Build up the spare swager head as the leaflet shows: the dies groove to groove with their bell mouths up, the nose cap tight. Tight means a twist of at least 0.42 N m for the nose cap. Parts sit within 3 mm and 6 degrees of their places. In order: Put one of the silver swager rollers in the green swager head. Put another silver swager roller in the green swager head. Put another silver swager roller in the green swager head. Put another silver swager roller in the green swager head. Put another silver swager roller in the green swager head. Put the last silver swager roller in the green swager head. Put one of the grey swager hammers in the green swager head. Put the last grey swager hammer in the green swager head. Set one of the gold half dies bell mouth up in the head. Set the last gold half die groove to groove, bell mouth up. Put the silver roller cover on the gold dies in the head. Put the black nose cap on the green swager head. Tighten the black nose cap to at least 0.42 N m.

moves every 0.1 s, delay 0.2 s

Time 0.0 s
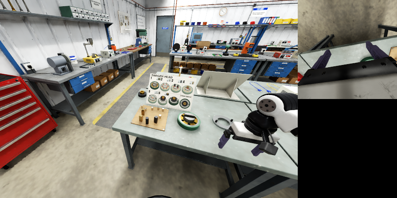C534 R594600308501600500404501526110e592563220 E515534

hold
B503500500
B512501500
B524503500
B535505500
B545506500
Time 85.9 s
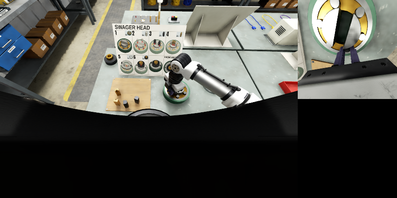C563 R536634333499600501546501411017e594576263 E500563

R500500500500500500514
hold
hold
hold
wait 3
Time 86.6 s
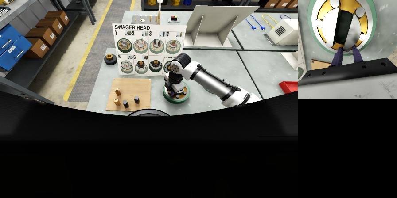C563 R535634333499600501546501411032e594576263 E500563

hold
R500494501
R500487501
R500478500
R499472499
R498473499e499484501
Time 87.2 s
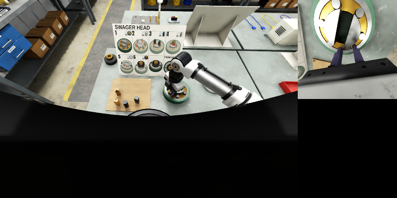C563 R535632333499600501546501411031e594574263 E500563

R497478499500501500500
R495483499500503500500
R493487499500504500500
R489491498500505500500
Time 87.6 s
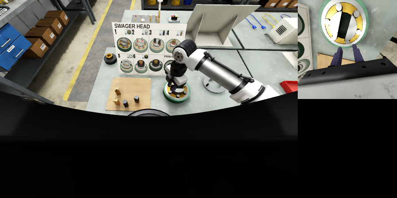C563 R535619332500600501546501411031e593567263 E500563

R485493496500507500500
R480493495500510500500
R476493495500512501500
R474493495499513501500
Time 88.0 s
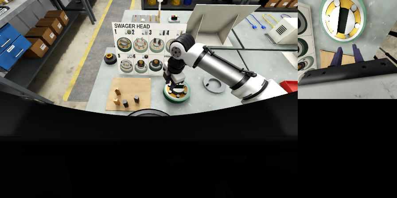C563 R530614332500600501538501408031e593564266 E500563

R474493494499514500500e495484520
R473492493500514500500
R473492493500514500500
R473492493500513500500
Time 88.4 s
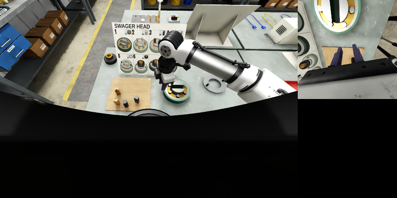C563 R519612329500600501520501402031e591559274 E500563

R473492493500513501500e490482519
R473492493500514501500
R474492493500514500500
R474493493500513500500
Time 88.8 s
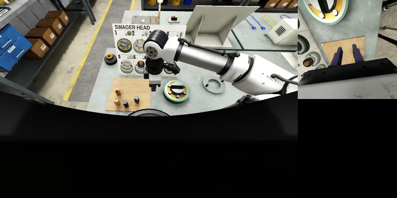C563 R508609326500600501499501400031e587553282 E500563

R474493493500513501500
R475492494500513501500
R476492494499512500500e485489521
R480494495500510500500e487499522
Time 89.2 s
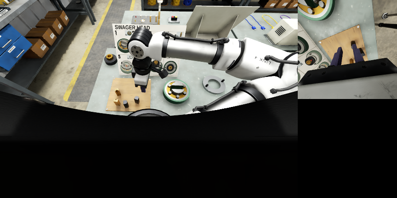C563 R496606323500600502479502402031e582545292 E500563

R484496496500508500500
R489497497500506501500
R493498499
R497499500500501500500
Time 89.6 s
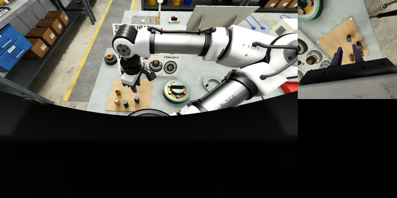C563 R487603321501600501464502407031e576542300 E500563

R499500500
hold
hold
R500502500
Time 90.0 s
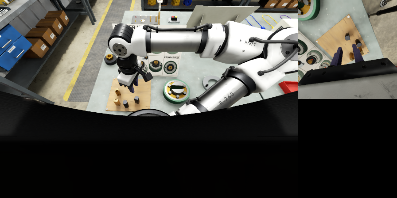C563 R485603321500600501461501408031e574541302 E500563

R500508500e501510500
R500516500e500519500
R500523500e500524500
R500526500e500524501
R500527500e500524501
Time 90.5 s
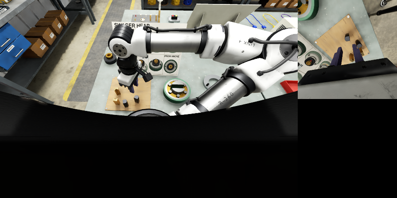C563 R485603321500600501461501408031e574541302 E500563

R500524500e500523500
R500521500e500522500
R500517500e500520499
R500511500e500514498
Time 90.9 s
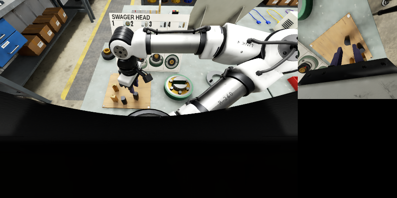C563 R485604321500600501461501408031e574542302 E500563

hold
hold
hold
R500500500
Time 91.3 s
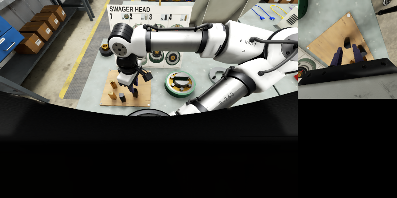C563 R485602321500600501461501408031e574541301 E500563

hold
R500503500
R500509500
R499515500
R499519501
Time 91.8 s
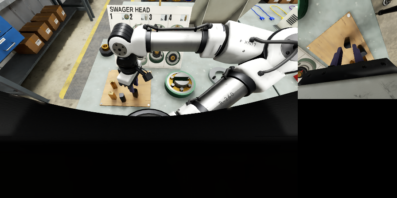C563 R485603321500600501461501408031e574541302 E500563

R500518500
R500514500
R500508500
hold
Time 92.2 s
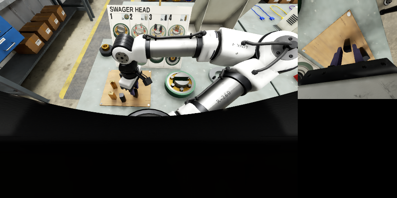C563 R485610321500600501461501408031e574544304 E500563

R500501500
hold
hold
R500500500500500500492
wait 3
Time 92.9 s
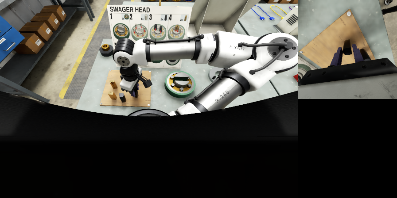C563 R485612321500600501461501408031e574545304 E500563

R500500500500500500492
hold
hold
hold
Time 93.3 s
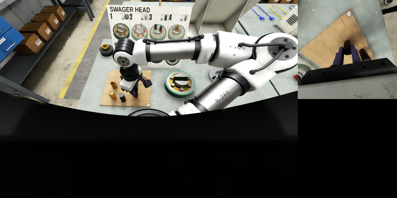C563 R485612321500600501461501408022e574545304 E500563

R500500500500500500492
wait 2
R501494500
R501487500e501493495
R500480500
R500476500
R501479500
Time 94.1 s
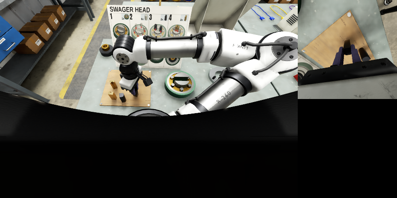C563 R486609321500600501461501408022e574544303 E500563

R502485501500498500500
R504490502500496500500
R506494502500495500500
R508497503500492500500e506505494
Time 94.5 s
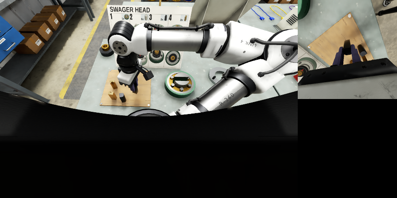C563 R486601321500600502463502407022e575542301 E500563

R510497504500488500500
R514497505500486500500
R516498505500485500500
R517498505500484500500
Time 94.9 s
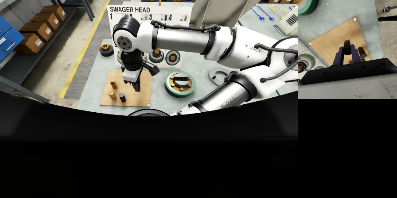C563 R490599323500600501477501403022e577544299 E500563

R516497505500483499500e509513491
R517497505500483499500
R517497505500483500500
R516497506500484500500e508512490
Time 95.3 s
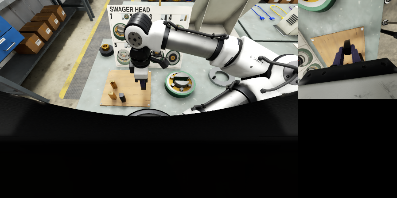C563 R497598325500600501501501400022e582551295 E500563

R516497506500484500500e507501487
R517497506500483499500e507495483
R518498506500483500500e506499484
R517497505500484500500e506499484
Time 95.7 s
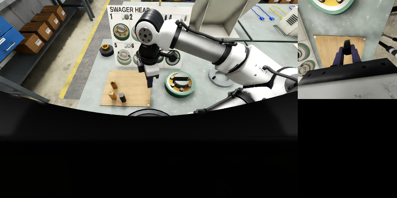C563 R504598327499600501526501403022e585557290 E500563

R516496505500484500500e504494484
R516496505500483500500e504498486
R516496505500483500500e504498486
R516497505501483500500e503494485
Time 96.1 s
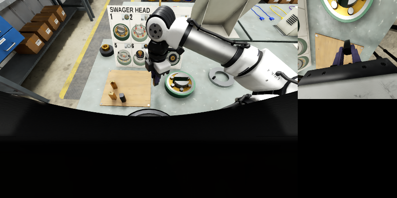C563 R512596329499600501549501413022e588555283 E500563

R517497505501484499500e503498487
R517497506500484499500e502497488
R516497506500483500500e501494488
R516497506500483500500e502497489
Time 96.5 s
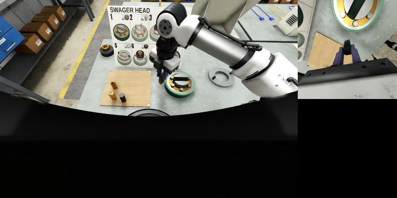C563 R519595331499600501569501428022e589554277 E500563

R517497505500484500500e502497489
R517498505500484500500e501494488
R516497505500483500500
R516497505500483500500e502504494
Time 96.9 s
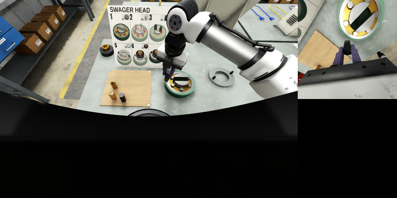C563 R526595334499600500585501448022e590553272 E500563

R517496506500484500500e500498491
R516496506501484500500e499492490
R515497505501484500500
R514498505500485499500e501501496
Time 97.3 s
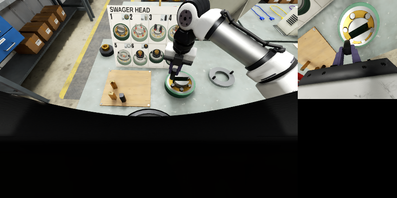C563 R534593336499600500596501471022e590552268 E500563

R512499504500488499500e499496495
R509498503500491500500e498491494
R506499502500494500500e499491495
R504504501500497500500
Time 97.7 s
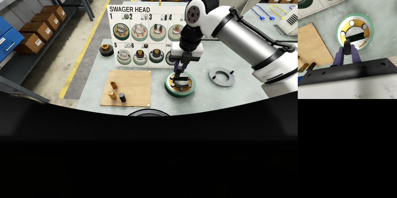C563 R539593338499600500600501491022e591551266 E500563

R502509501500498500500
R500510500e501504499
R499508500
hold
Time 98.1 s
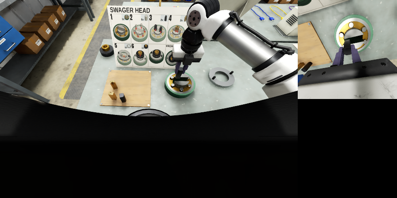C563 R541596338499600500600501496022e591551265 E500563

hold
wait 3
R500500499
R501501499
R501502499
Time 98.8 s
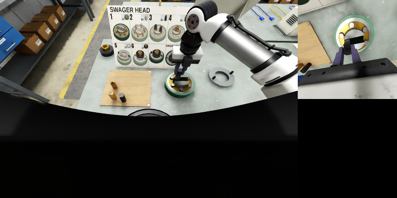C563 R541597338499600500600501496022e591552264 E500563

R500503500
R499504500
R499504500
R500504500
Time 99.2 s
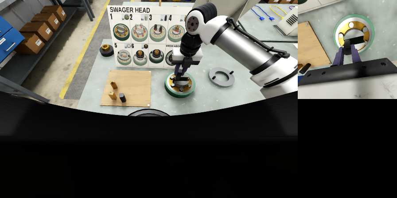C563 R541599338499600500600501496022e591552264 E500563

R500504500
hold
hold
hold
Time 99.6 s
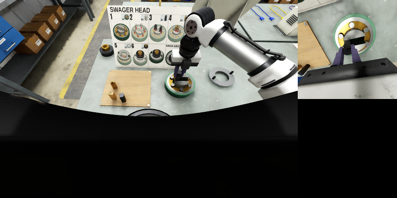C563 R541601338499600500600501496022e591554264 E500563

R501501500
R501504500
R500507500
R500509500e500502499
R500510500
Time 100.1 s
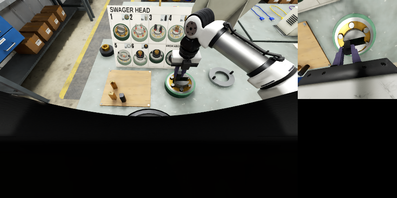C563 R541602338499600500600501496022e591554264 E500563

R500510500
R500509500
R499509499
R498509499
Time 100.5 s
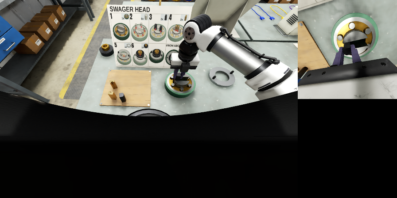C563 R541605338499600500600501496022e592555264 E500563

R498509500
R498506500
R499503500e500499500
R500501500
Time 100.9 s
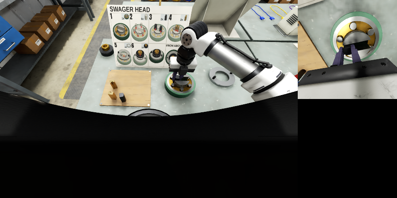C563 R540610338499600500600501496022e592558264 E500563

hold
hold
hold
hold
R500502500500500500515
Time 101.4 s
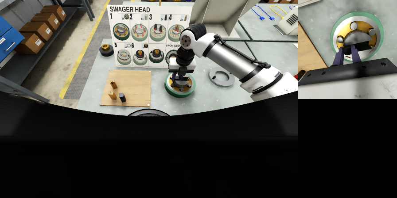C563 R540611338499600500600501496022e592558265 E500563

R500502500500500500509
hold
hold
hold
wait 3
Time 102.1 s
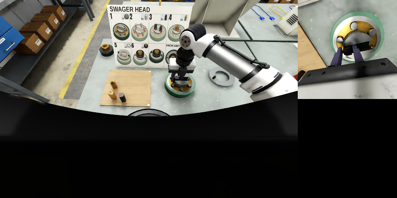C563 R540611338499600500600501496031e592558265 E500563

R500494500
R500487500
R500480500
R500477500e498487500
R498479499
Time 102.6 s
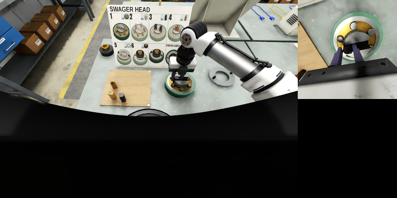C563 R540608338499600500600501496031e592557265 E500563

R496485498
R492491497500499500500
R488495496
R481497493500498500500e498494505
